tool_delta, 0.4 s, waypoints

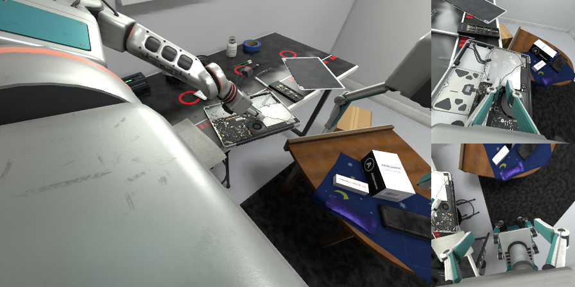R 273 257 191, 0 100 0, 61 0 -80, 144. L 166 471 524, 69 69 23, 37 -6 -93, 16. Camera 511, 0 78 63, 100 0 0

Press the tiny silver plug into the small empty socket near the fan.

R500500500 L500500501500500500501
